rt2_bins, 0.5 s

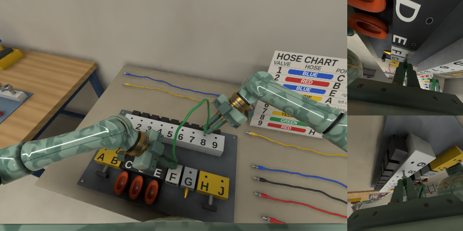R 420 -123 97, -30 65 -70, -91 -41 0, 11. L 300 3 86, -14 -70 -70, 98 -19 0, 11. Base. Head 0 53. Camera 116 0 584, 60 0 -80, 0 -100 0

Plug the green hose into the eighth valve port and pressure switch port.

0 128 128 119 128 128 128 255 128 128 117 128 128 128 255 128 128 128 128 128
